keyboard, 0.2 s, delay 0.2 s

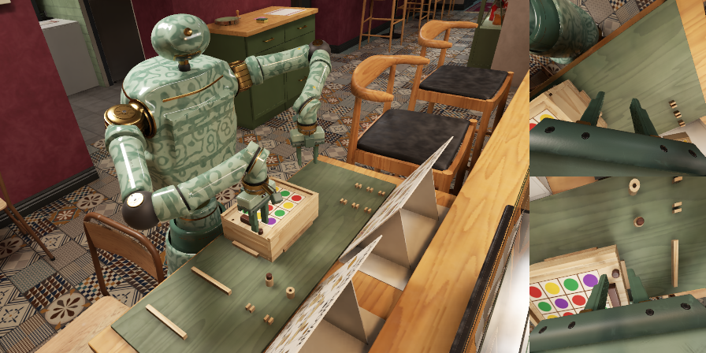R -60 670 787, 0 100 0, -62 0 -79, 34. L 106 680 1126, 0 100 0, 99 0 12, 46. Base. Camera 813, -4 55 84, 100 7 0

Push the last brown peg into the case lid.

R> d6 f21 s33
